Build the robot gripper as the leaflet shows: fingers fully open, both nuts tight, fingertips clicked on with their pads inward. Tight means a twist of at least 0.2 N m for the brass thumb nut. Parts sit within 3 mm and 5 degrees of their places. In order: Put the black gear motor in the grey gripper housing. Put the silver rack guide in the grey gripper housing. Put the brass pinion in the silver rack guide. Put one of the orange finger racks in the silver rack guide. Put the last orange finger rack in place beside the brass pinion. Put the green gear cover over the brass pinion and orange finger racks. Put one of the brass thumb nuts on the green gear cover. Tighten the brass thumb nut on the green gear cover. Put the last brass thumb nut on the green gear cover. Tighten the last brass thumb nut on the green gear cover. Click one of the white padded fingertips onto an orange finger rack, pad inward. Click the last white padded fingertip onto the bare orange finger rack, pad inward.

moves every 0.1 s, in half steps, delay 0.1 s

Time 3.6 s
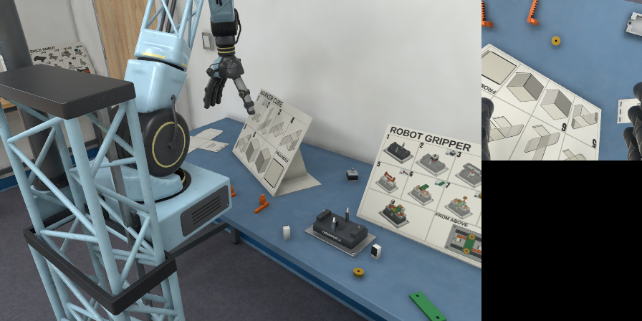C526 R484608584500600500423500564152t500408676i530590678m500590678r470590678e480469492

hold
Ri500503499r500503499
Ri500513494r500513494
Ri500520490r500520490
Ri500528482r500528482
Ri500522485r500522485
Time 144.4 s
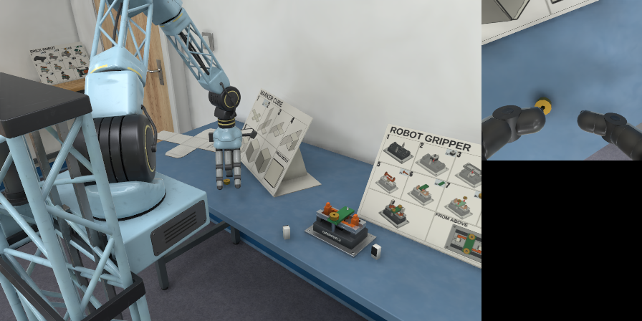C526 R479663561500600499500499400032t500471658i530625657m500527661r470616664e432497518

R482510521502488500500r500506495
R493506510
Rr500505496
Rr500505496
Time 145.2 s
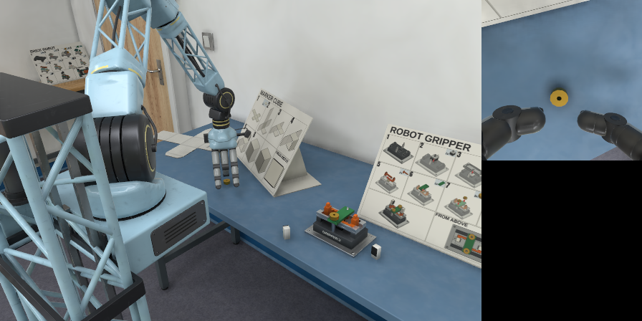C526 R475665565500600500509500400032t500471658i530625657m500527661r470623658e430499519

R500526500
R502538500
R502540502
R500532502502500500500
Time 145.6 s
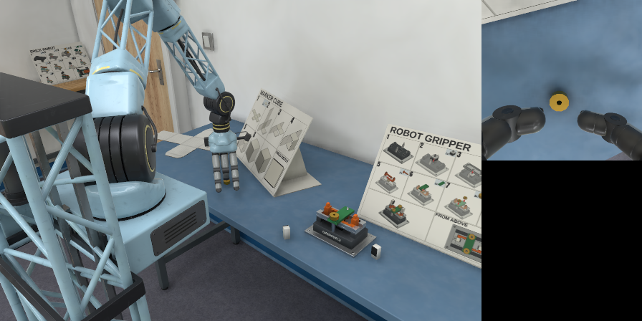C526 R475669565500600500509500400032t500471658i530625657m500527661r470624658e431503522

R500524500
R500516498
R498508498
hold
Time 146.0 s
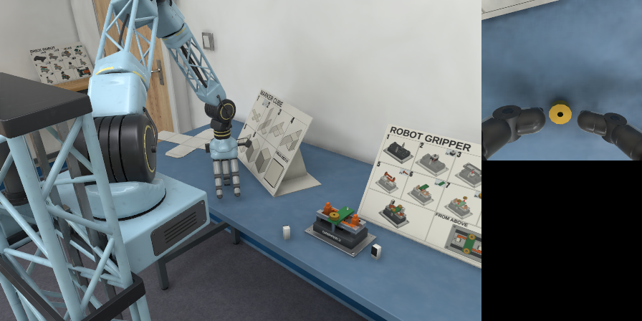C526 R475675566500600500509500400032t500471658i530625657m500527661r470624658e434506524

R500500500
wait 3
Rt500504500m500496500
Rt500505500m500494500
hold
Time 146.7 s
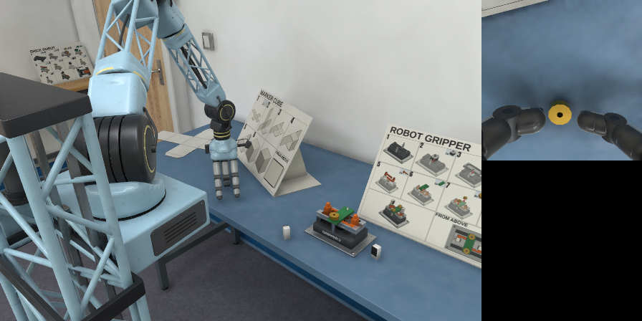C526 R475675566500600500509500400032t500471658i530625657m500526661r470624658e434506524

Rt500504500m500494500
Rt500503500m500494500
Rt500503500m500494500
Rt500503499m500494499
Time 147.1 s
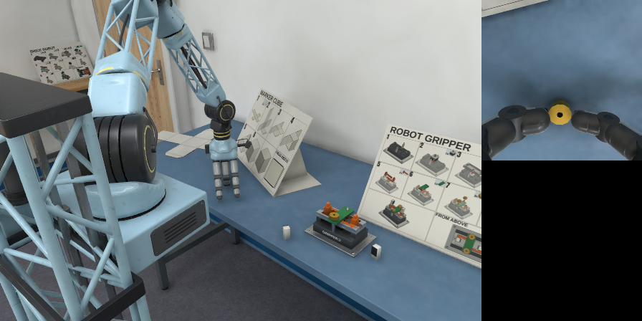C526 R475675566500600500509500400019t500476658i530625657m500519661r470624658e434506524

Rt500501499m500496498
Rt500504497i500495505m500491495r500498502
Rt500508495i500493506m500485491r500494505
Rt500510494i500493506m500484491r500490508
R502498500t500511494i500492506m500483491r500491507
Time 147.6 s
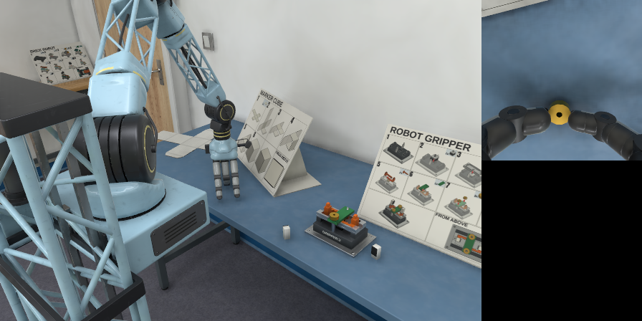C526 R475675566500600500509500400017t500476658i530621660m500517660r470622660e434506524

R502496500i500492506r500492506
R500492500i500492506r500492505
R500486500i500492505r500492505
R500476498t500512494i500492505r500492505
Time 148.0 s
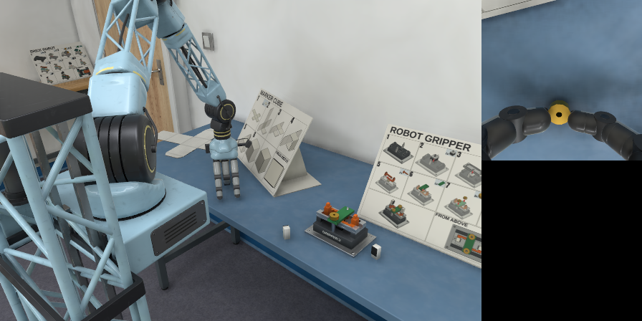C526 R475675566500600500509500400017t500476659i530612667m500517660r470611668e434506524

R500470498i500493504r500492505
R500468500i500492504r500493504
R502476502
R502488502i500494503
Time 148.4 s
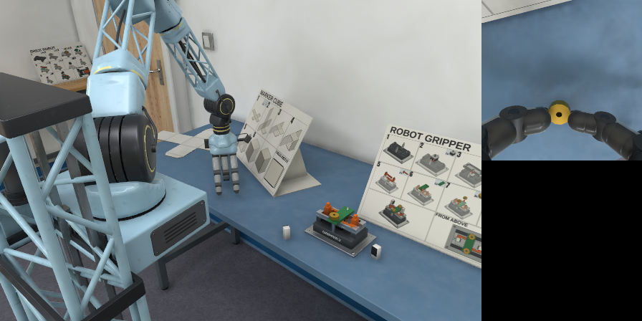C526 R475669566500600501509501400017t500476659i530603672m500517660r470602674e432502521

R500496500i500494503r500498501
hold
hold
R506488494500498500500
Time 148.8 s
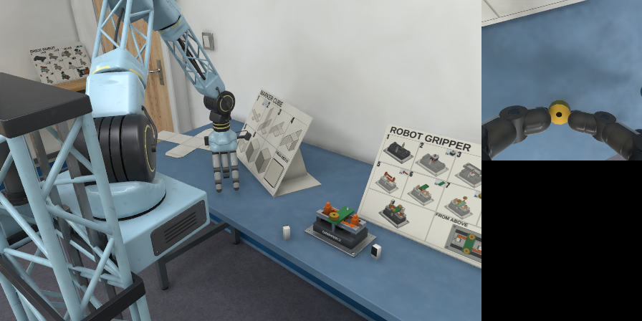C526 R475668566500600500509500400017t500477659i530596676m500517660r470599675e431501520

R515476487500494500500
R532470472500486500500
R549470460500476502500
R566470445500468502500
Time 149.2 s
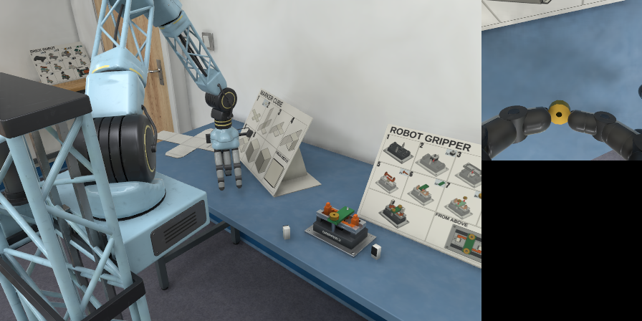C526 R478664563500600501514500401017t500477659i530595676m500517660r470599675e434498518

R577468436500464502500
R582470426500462500500
R584474424500462500500
R580476424498462500500
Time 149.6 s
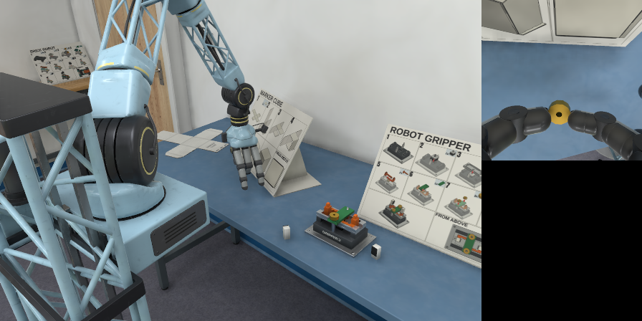C526 R493658550499600501538501408017t500477659i530595676m500517660r470599675e449489510

R578478426498462502500
R580480430498460500500
R584482430500460500500
R586482430500462500500
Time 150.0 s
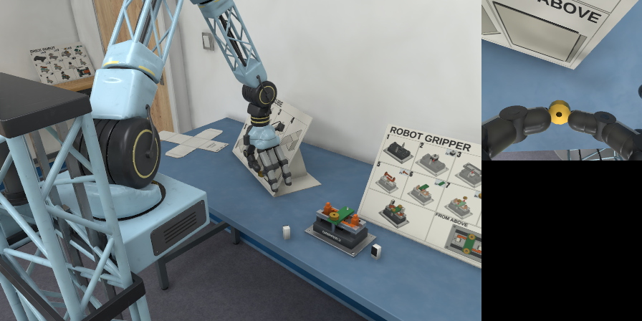C526 R510653535499600500563500422017t500477659i530595676m500517660r470599675e464484500

R588484429500464502500
R586486430498464502500
R585488434498464500500
R585494436500466500500
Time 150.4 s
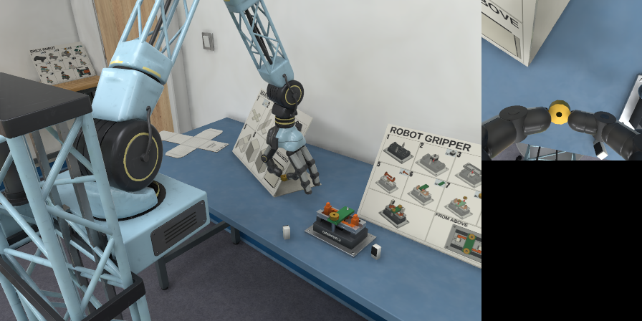C526 R527650520498600500582501442017t500477659i530595676m500517660r470599675e479481490

R587498437500468500500
R587502437500470500500
R585502438500472500500
R581500436500474500500
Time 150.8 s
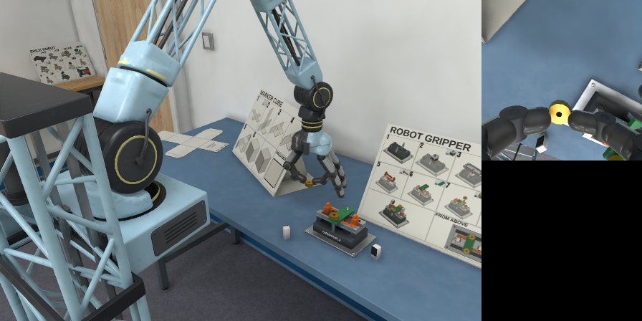C526 R545649507498600499593501464017t500477659i530595676m500517660r470599675e492481481

R573500436500474498500
R561504441500476498500
R546508449500480500500
R535512457498484500500
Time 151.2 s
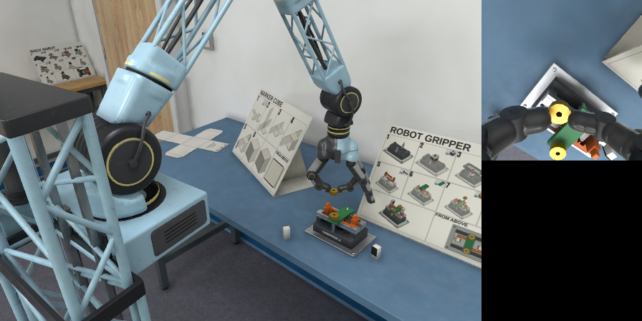C526 R560650494499600499598501482017t500477659i530595676m500517660r470599675e503483472

R527514464498488500500
R518514475500492500500t500512492m500484492r500499500
R511512487500494500500
R505508492
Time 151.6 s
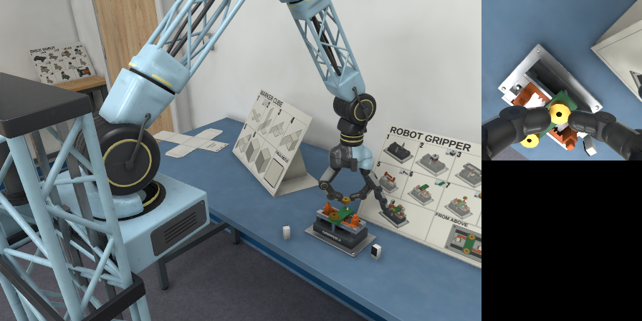C526 R566652487499600498600501491017t500477659i530595676m500517660r470598675e509486467

Rr500497501
hold
hold
R500502500500500498500
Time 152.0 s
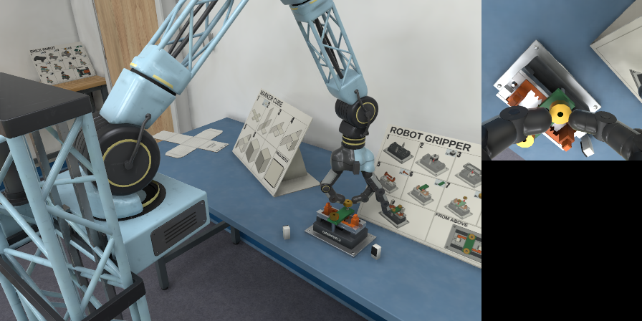C526 R567654486499600498600501493017t500477658i530595676m500517661r470596676e510486467

R500506500500500496500
R500508500
R500506500t500511494m500482490
R500504500
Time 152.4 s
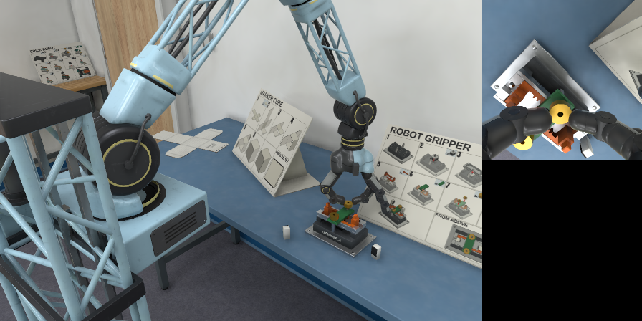C526 R567655486500600498600499493017t500477658i530595676m500518662r470595676e510487468

R500502502
R500502502
R500502502
hold
hold
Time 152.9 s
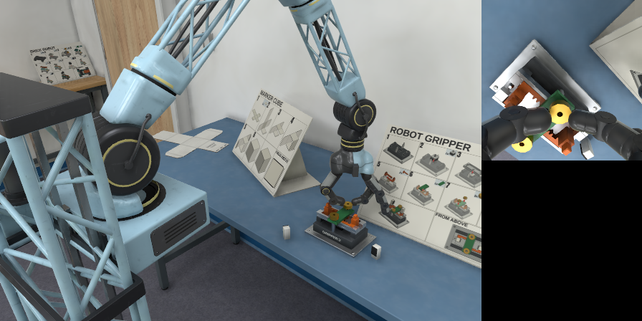C526 R567655486501600498600499493017t500477658i530595676m500517661r470595676e510487468

R500502500500514500500
R500502500500532500500
R500502500500556500500
R500502500500576500500
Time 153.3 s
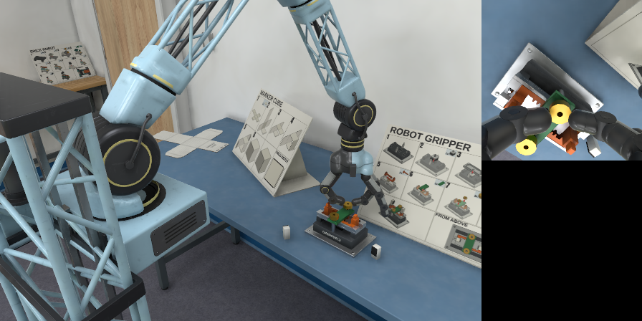C526 R567655486500600498598499478017t500477658i530595676m500517661r470595676e509487469

R498502500500594500500
R498502500502606500500
R498502502502610500500
R498502502500612500500
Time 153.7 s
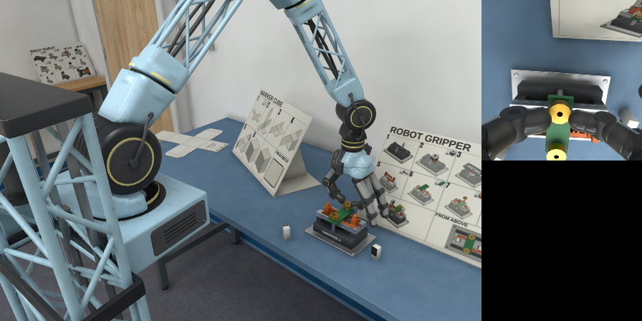C526 R567655486499600500562500421017t500477658i530595676m500517661r470595676e506488476

R498502502498612500500
R500502504500610500500
R500502504500608500500
R500502504500606498500
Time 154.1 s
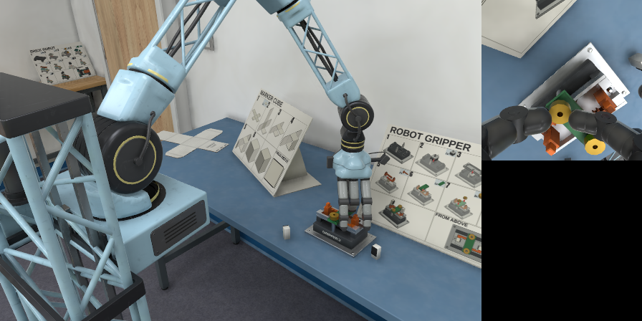C526 R566655486499600500487500401017t500477658i530595676m500517661r470595676e500492486

R500502504498604498500
R502502504500602500500
R502502506500600500500
R502502506500598500500
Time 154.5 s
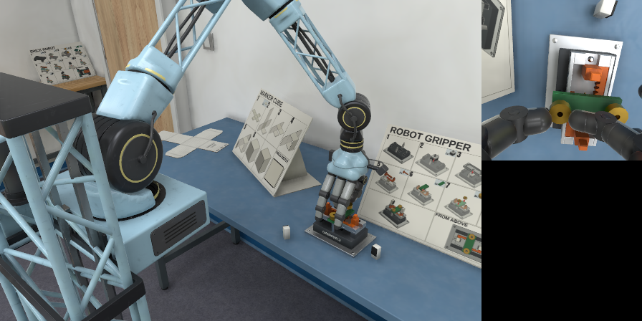C526 R566655486499600501423500436017t500477658i530595676m500517661r470595676e494496497

R502502506498594500500
R502502506500590500500
R502502504500578498500
R502502504500558498500
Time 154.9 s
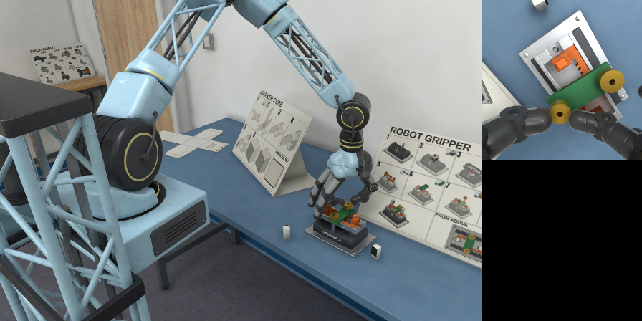C526 R566655487500600500400500497017t500477658i530595676m500517661r470595676e489502505

R502502504500536500500
R502502502500518500500
hold
hold
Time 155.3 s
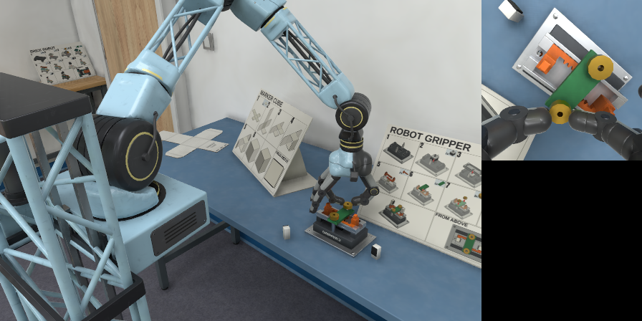C526 R566655487500600500402500520017t500477658i530595676m500517661r470595676e487505509

R502502502500498500500t500509495m500485492
R502502502500496502500t500503498m500494497
R500498502500484502500t500499500m500500501
R500496500500468500500m500501500
